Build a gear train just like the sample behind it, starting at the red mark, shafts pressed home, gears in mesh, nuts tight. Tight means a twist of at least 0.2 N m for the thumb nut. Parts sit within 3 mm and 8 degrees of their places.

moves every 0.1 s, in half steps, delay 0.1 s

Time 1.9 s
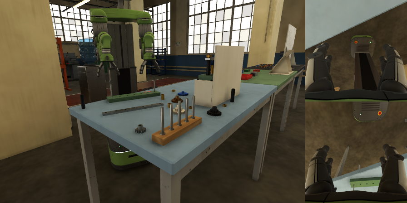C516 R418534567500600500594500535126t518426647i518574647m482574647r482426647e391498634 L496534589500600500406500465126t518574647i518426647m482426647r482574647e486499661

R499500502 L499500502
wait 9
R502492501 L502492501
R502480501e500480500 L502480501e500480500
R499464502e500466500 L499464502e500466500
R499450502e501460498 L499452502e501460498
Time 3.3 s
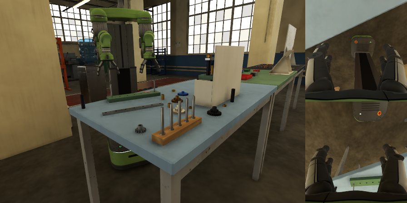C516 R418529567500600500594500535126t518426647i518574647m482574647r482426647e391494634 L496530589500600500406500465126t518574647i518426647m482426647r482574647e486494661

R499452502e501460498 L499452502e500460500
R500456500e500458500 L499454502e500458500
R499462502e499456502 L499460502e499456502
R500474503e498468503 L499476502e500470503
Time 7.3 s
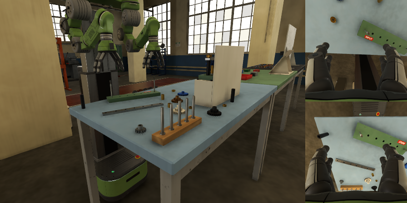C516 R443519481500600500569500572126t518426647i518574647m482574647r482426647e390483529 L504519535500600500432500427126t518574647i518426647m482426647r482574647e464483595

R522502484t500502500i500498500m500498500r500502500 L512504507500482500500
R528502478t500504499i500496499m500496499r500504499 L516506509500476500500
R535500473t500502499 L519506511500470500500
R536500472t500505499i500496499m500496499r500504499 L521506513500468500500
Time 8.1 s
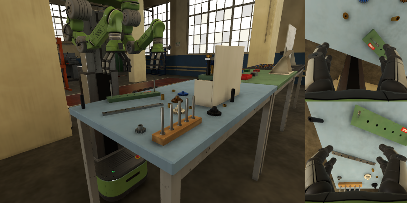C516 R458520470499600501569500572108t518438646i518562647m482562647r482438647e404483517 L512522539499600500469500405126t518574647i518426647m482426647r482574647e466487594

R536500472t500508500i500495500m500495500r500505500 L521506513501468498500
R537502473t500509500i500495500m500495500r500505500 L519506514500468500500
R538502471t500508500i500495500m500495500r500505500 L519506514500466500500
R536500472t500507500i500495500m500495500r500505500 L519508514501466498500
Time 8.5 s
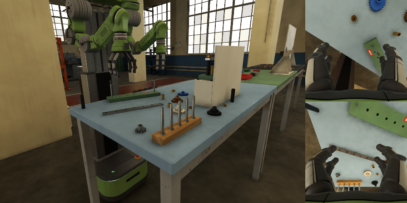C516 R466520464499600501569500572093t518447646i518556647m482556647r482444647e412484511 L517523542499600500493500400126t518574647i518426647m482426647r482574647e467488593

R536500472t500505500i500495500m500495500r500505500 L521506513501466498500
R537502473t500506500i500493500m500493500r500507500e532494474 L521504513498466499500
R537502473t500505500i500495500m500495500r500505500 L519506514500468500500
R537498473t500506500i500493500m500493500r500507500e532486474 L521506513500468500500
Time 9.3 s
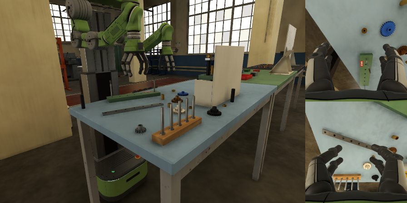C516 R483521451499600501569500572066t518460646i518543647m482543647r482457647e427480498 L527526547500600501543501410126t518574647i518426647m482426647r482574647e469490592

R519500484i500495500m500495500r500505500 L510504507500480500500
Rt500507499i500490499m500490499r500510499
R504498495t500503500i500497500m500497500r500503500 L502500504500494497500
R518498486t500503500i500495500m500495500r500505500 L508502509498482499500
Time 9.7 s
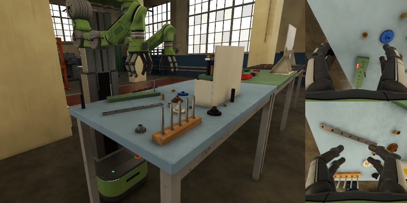C516 R487521448500600500569500572053t518466646i518535646m482535646r482465646e430480496 L529527548500600500552500415126t518574647i518426647m482426647r482574647e470491591

R529500477t500511498i500484497m500484497r500516497 L516504512500472500500
R535502473t500503500i500496500m500496500r500504500 L520506510500472500500
R531502478t500506499i500491499m500491499r500509499 L518506509500476500500
R522500484t500498502i500502502m500502502r500498502 L511504508500480500500e506496499
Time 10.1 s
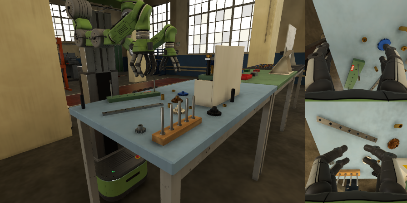C516 R494522443499600501569500572041t518471646i518528646m482528646r482472646e436477491 L533528550500600500568500426126t518574647i518426647m482426647r482574647e472493591

R512498491t500504500i500494499m500494499r500506499 L504500508500486500500
R502496497t500513497i500482495m500482495r500518495
Rt500501500i500501500m500501500r500499500 L498498503
Rt500497501i500506502m500506502r500494502
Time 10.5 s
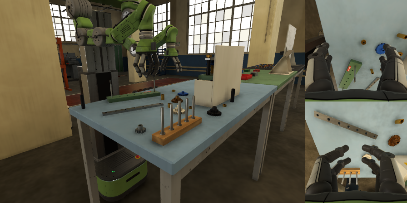C516 R495522442500600500569500572021t518480644i518517643m482517643r482484643e438477490 L533528551499600500572500431126t518574647i518426647m482426647r482574647e472492591

hold
hold
Rt500497501i500503501m500503501r500497501
Rt500489503i500511503m500511503r500489503
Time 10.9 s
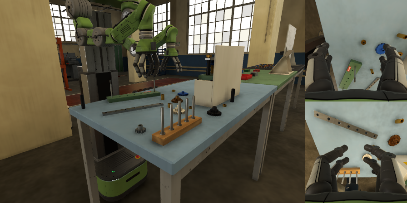C516 R496522441500600500569500572041t518471647i518528647m482528647r482472647e438477490 L534529551499600500572500431126t518574647i518426647m482426647r482574647e472492591

Rt500475504i500527503m500527503r500473503
Rt500462501i500539501m500539501r500461501
Rt500466498i500537497m500537497r500463497
hold
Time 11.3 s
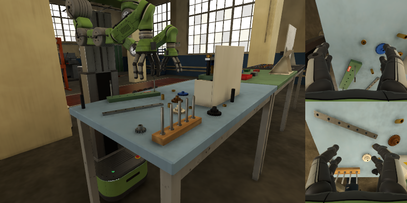C516 R495522442500600500569500572111t518436650i518563650m482563650r482437650e438477490 L534528551500600500572500431126t518574647i518426647m482426647r482574647e472492591

Rt500488497
hold
Rt500497499
Rt500501500 B502500500
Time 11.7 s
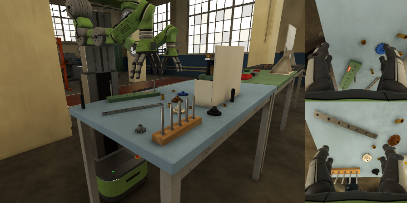C516 R496522441500600500569500572126t518425647i518574647m482574647r482426647e438477490 L534529551499600500572500431126t518574647i518426647m482426647r482574647e472492591

B508500500
B518500500
B528500499
B537500499
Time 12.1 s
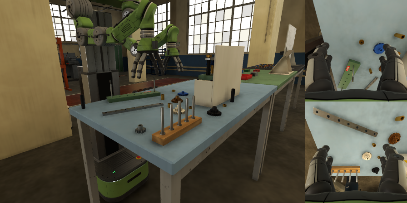C516 R499521438500600500569500572126t518426647i518574647m482574647r482426647e443477485 L538528547500600500572500431126t518574647i518426647m482426647r482574647e478492586

B544500499
B549499499
B550499498
B548500499
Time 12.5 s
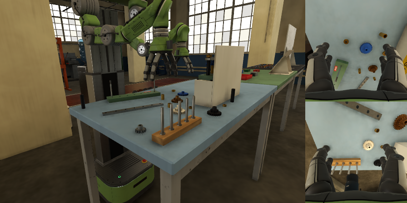C516 R515522422500600500570500572126t518426647i518574647m482574647r482426647e457477471 L553529531499600500572501430126t518574647i518426647m482426647r482574647e492492571

B544500499
B538500499
B531500499
B521500500
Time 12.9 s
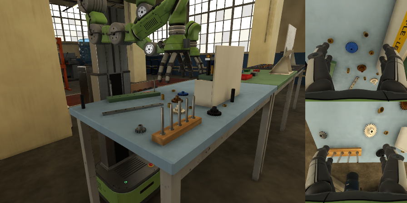C516 R527522409500600500570500572126t518426647i518574647m482574647r482426647e468477459 L566529518499600500571501430126t518574647i518426647m482426647r482574647e504492560

B510500500
hold
hold
hold
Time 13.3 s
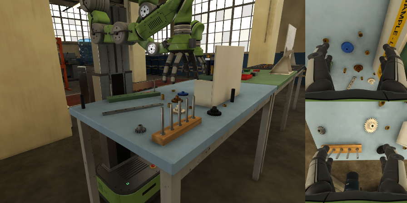C516 R528522409500600500570500572126t518426647i518574647m482574647r482426647e470477458 L567528518500600500571500430126t518574647i518426647m482426647r482574647e505492558

hold
hold
hold
hold
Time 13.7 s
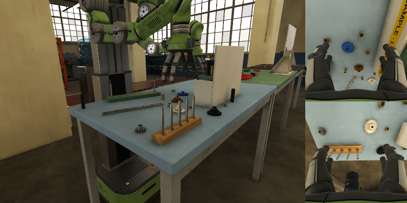C516 R528522408500600500570500572126t518426647i518574647m482574647r482426647e470477457 L567529518499600500571501430126t518574647i518426647m482426647r482574647e506492558

hold
hold
R500500500t500504500i500496500m500496500r500504500
R508506493t500507500i500492500m500492500r500508500
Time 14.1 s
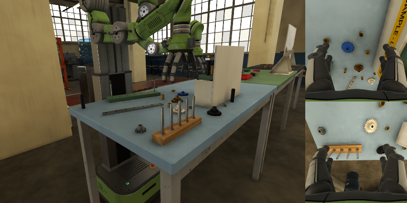C516 R528522408500600500570500572126t518427647i518573647m482573647r482427647e470477457 L567528518500600500571500430126t518574647i518426647m482426647r482574647e506492558

R514510488t500511500i500488500m500488500r500512500
R516512485t500510500i500489500m500489500r500511500
R519514484t500508499i500489499m500489499r500511499
R520514483t500506500i500489500m500489500r500511500
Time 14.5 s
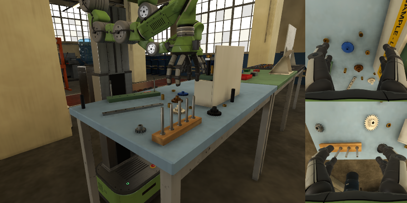C516 R532525405500600501570500572103t518440647i518559647m482559647r482441647e474476454 L567529518499600500571500430126t518574647i518426647m482426647r482574647e506492558

R520514483t500505500i500489500m500489500r500511500
R520514483t500506500i500488500m500488500r500512500
R521516481t500507500i500488500m500488500r500512500
R523516482t500508500i500488500m500488500r500512500
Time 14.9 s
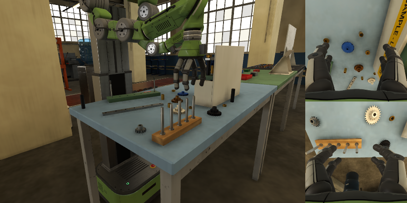C516 R537529401499600501570500572083t518447647i518546647m482546647r482454647e478474450 L567528518500600500571500430126t518574647i518426647m482426647r482574647e506492558

R520514483t500509500i500488500m500488500r500512500
R519512484t500509500i500488500m500488500r500512500
R513510489t500509500i500488500m500488500r500512500
R508504493t500509500i500488500m500488500r500512500
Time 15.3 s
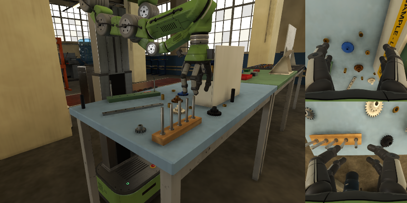C516 R542532397500600501570500572058t518457647i518532647m482532647r482468647e482471447 L567529518500600500571500430126t518574647i518426647m482426647r482574647e506492558

Rt500511500i500495500m500495500r500505500
R498498499t500512500i500495500m500495500r500505500
Rt500512500i500496500m500496500r500504500
Rt500503499i500494499m500494499r500506499
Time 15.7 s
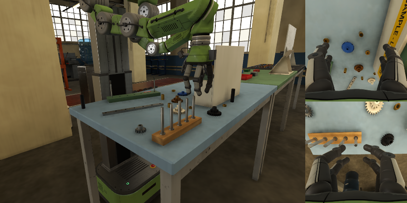C516 R542532397500600500570500572035t518473647i518524647m482524647r482476647e483470447 L567529518500600500571500430126t518574647i518426647m482426647r482574647e506492558

Rt500513496i500479493m500479493r500521493
Rt500505500i500499500m500499500r500501500
Rt500509498i500490497m500490497r500510497
R495498504t500499502i500510503m500510503r500490503
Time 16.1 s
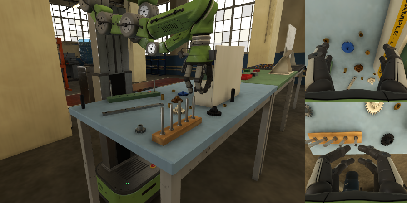C516 R542532397500600500570500572017t518481645i518514644m482514644r482486644e483471447 L567529518499600500571500430126t518574647i518426647m482426647r482574647e506492558

hold
hold
hold
hold
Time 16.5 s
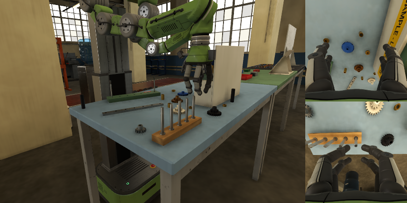C516 R542532397500600500570500572027t518478647i518522646m482522646r482478646e482471447 L567529518499600500571500430126t518574647i518426647m482426647r482574647e506492558

R499502502t500503499i500497499m500497499r500503499
R499506502t500507497i500490497m500490497r500510497
R497514500t500503500i500496500m500496500r500504500
R497522500t500508498i500490497m500490497r500510497
R497524500t500498502i500502502m500502502r500498502
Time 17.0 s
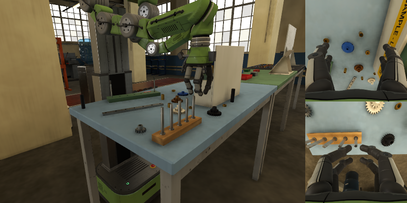C516 R542535397500600500570500572016t518484646i518515645m482515645r482485645e483472447 L567529518500600500571500430126t518574647i518426647m482426647r482574647e506492558

R497522500t500504498i500493498m500493498r500507498
R497516500498498499500t500496501i500505502m500505502r500495502
R497510500t500498501
R499504502
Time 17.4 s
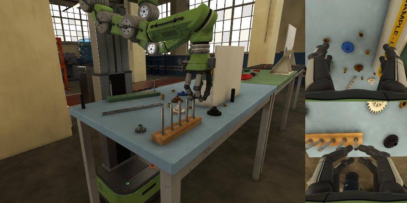C516 R542540396500600500569500572016t518483646i518515646m482515646r482485646e483473447 L567529518499600500571500430126t518574647i518426647m482426647r482574647e506492558

hold
hold
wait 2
R498498503t500503500i500498500m500498500r500502500
Rt500505500i500496500m500496500r500504500
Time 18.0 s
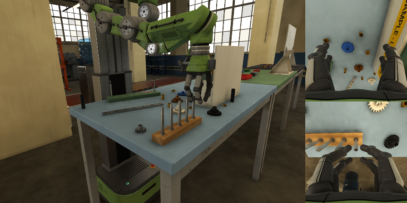C516 R542540397500600500569500572019t518483647i518518646m482518646r482482646e483473447 L567529518499600500571500430126t518574647i518426647m482426647r482574647e506492558

Rt500505500
Rt500505500i500496500m500496500r500504500
Rt500505500i500496500m500496500r500504500
Rt500505500i500496500m500496500r500504500
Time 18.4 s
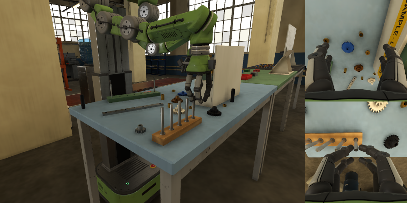C516 R542540397500600500569500572008t518489647i518513646m482513646r482487646e483473447 L567529518499600500571500430126t518574647i518426647m482426647r482574647e506492558

Rt500501499i500499500m500496500r500504500
Rt500500499i500501500m500496500r500504500
Rm500496500r500504500
Rm500496500r500504500
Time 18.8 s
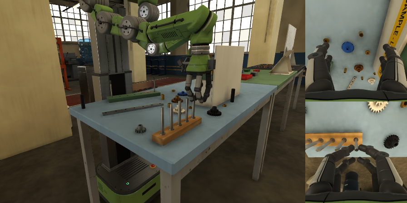C516 R542540397500600500569500572009t518489646i518514647m482509646r482491646e483473447 L567529518499600500571500430126t518574647i518426647m482426647r482574647e506492558

Rm500496500r500504500
Rt500506497i500490496m500492496r500508496
Rt500518491i500473486m500476485r500524485
Rt500528483i500460474m500463472r500537472
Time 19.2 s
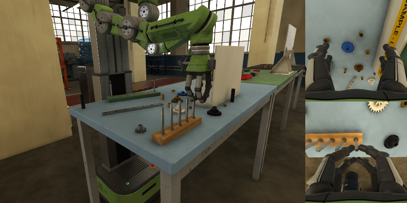C516 R542540397500600500569500572005t518491645i518512646m482505645r482495645e483473447 L567529518499600500571500430126t518574647i518426647m482426647r482574647e506492558

Rt500529482i500459472m500461470r500539470
Rm500462471r500538471
hold
R496496499
R496494499
R496490502
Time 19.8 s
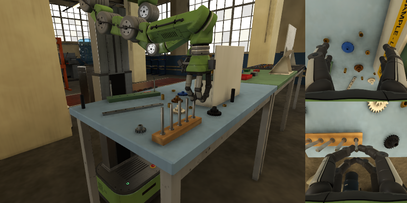C516 R542539396500600500569500572003t518492645i518511645m482505645r482495645e483473447 L567529518499600500571500430126t518574647i518426647m482426647r482574647e506492558

R496486502
R497482500
R496478502
R498476503
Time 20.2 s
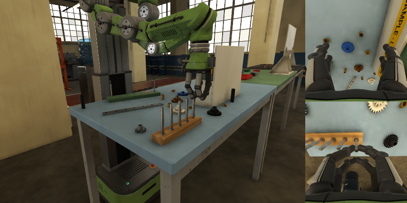C516 R542537396500600500569500572003t518492645i518511645m482505645r482495645e482472447 L567529518499600500571500430126t518574647i518426647m482426647r482574647e506492558

R498474503
R497470500
R497468500
R496470502
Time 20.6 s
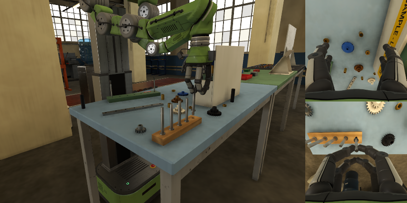C516 R542531396500600500569500572003t518492645i518511645m482505645r482495645e482471447 L567529518499600500571500430126t518574647i518426647m482426647r482574647e506492558

R498480503
hold
hold
hold
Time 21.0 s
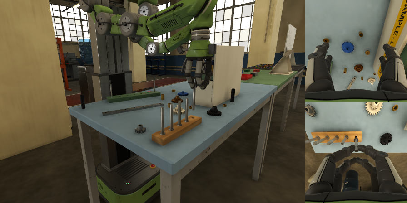C516 R542528396500600500569500572003t518492645i518511645m482505645r482495645e482470447 L567529518499600500571500430126t518574647i518426647m482426647r482574647e506492558

R494498515
R490498535
R483498554
R478498571
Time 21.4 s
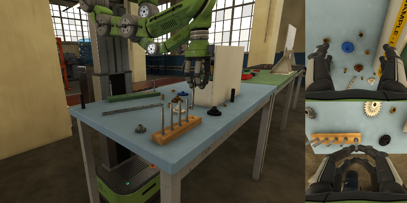C516 R541528401500600500569500572003t518492645i518511645m482505645r482495645e480474452 L567529518499600500571501430126t518574647i518426647m482426647r482574647e506492558

R474498583
R471498588
R471500590
R471502590
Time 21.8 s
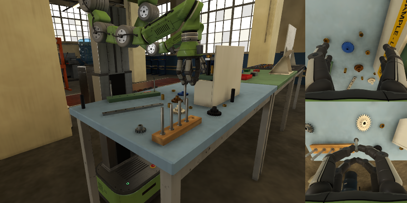C516 R535528418501600499569500572002t518492645i518511645m482505645r482495645e471483464 L567529518499600500571500430126t518574647i518426647m482426647r482574647e506492558

R469500589503500502500
R469500589
R469500589e460508548 Le501502498
R469500589
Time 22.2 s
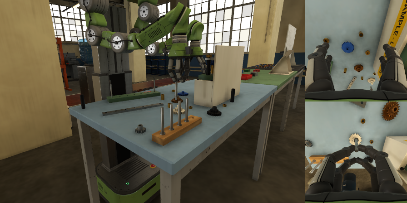C516 R529528437501600500569500572002t518492645i518511645m482505645r482495645e462487475 L567529518499600500571501430126t518574647i518426647m482426647r482574647e506492558

R468500588
R467502590
R467500590
R467500590
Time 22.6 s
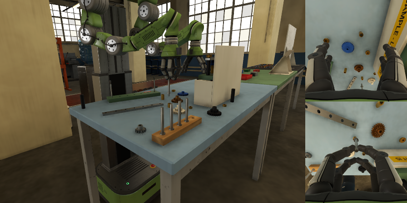C516 R521528459501600500569500572002t518492645i518511645m482505645r482495645e452490484 L567529518499600500571501430126t518574647i518426647m482426647r482574647e506492558

R468500588
R468500588502502501500
R468500588
R465502588
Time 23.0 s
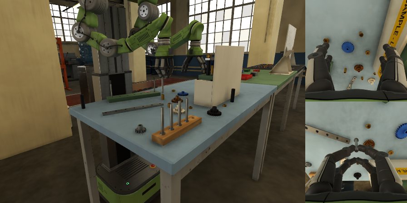C516 R515528477501600500570500572002t518492645i518510645m482505645r482495645e443492490 L567529518499600500571501430126t518574647i518426647m482426647r482574647e506492558

R463504587
R460506585
R456510584
R452514582
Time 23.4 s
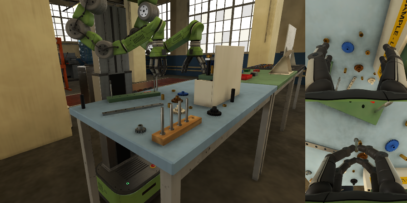C516 R506529495501600500570500572002t518492645i518510645m482505645r482495645e434494493 L567529518499600500571500430126t518574647i518426647m482426647r482574647e506492558

R453514575
R459514566
R467512552
R476508537
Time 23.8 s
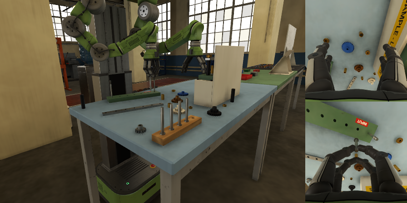C516 R499531508501600500570500572002t518492645i518510645m482505645r482495645e428497493 L567529518499600500571500430126t518574647i518426647m482426647r482574647e506492558

R486504519
Rt500528481i500461473
hold
hold
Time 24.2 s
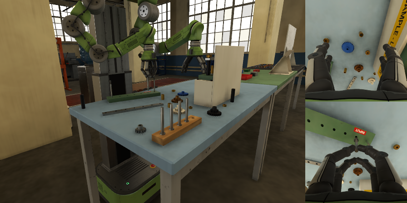C516 R496532512500600500570500572002t518492645i518511645m482505645r482495645e427498492 L567529518499600500571500430126t518574647i518426647m482426647r482574647e506492558

hold
R497504500
R496508502
R496510502e494502498
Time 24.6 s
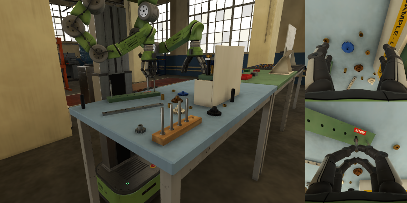C516 R496533512500600500570500572002t518493645i518511645m482505645r482495645e427499492 L567529518499600500571500430126t518574647i518426647m482426647r482574647e506492558

R496510502
R495510504
R495508504500500497500
R498504503e494502498
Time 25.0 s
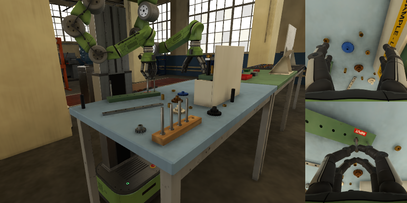C516 R496535512500600500570500572002t518493645i518511645m482505645r482495645e426500492 L567529518499600500571500430126t518574647i518426647m482426647r482574647e506492558

hold
R497500500
hold
hold
